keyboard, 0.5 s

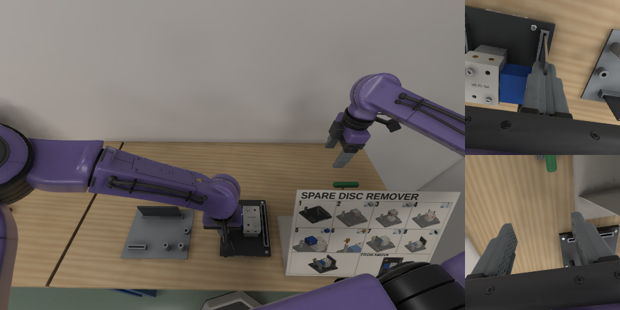R 310 444 385, -1 100 1, -1 1 -100, 68. L -26 576 203, 0 100 0, -100 0 1, 2. Base. Camera 705, 0 76 65, 100 0 0

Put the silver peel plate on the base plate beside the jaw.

L> f3 s1 x2
